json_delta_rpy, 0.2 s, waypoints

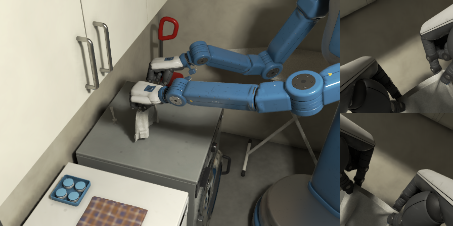R 757 -490 1067, 38 -9 -92, 73 -59 36, 0, tips 21 53 178, 24 73 178, 9 64 89, -14 62 79, -31 60 72. L 853 -400 1070, 10 -38 -92, -58 73 -37, 0, tips 21 -53 178, 24 -74 179, 9 -64 89, -14 -61 79, -31 -60 71. Camera 1300 740 2044, -35 -68 -64, -89 46 0

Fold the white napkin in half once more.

{"right": {"position": {"x": 0.0, "y": -0.5, "z": -0.4}, "rotation": {"roll": -0.1, "pitch": 0.3, "yaw": 0.3}, "thumb": {"thumb_x": 3.5, "thumb_y": 32.5, "thumb_z": -11.8}, "index": {"index_x": 6.1, "index_y": -30.5, "index_z": -14.1}, "middle": {"middle_x": 0.0, "middle_y": 0.0, "middle_z": -0.1}, "ring": {"ring_x": -0.5, "ring_y": -0.3, "ring_z": 0.1}, "little": {"little_x": 0.9, "little_y": -0.9, "little_z": 0.2}}, "left": {"position": {"x": 1.9, "y": 2.0, "z": -0.8}, "rotation": {"roll": 0.0, "pitch": 0.0, "yaw": 0.3}, "thumb": {"thumb_x": 3.3, "thumb_y": -31.3, "thumb_z": -12.2}, "index": {"index_x": 5.4, "index_y": 31.4, "index_z": -13.9}, "middle": {"middle_x": 0.0, "middle_y": 0.0, "middle_z": -0.3}, "ring": {"ring_x": -0.4, "ring_y": -0.7, "ring_z": 0.4}, "little": {"little_x": 0.0, "little_y": 0.1, "little_z": -0.2}}}
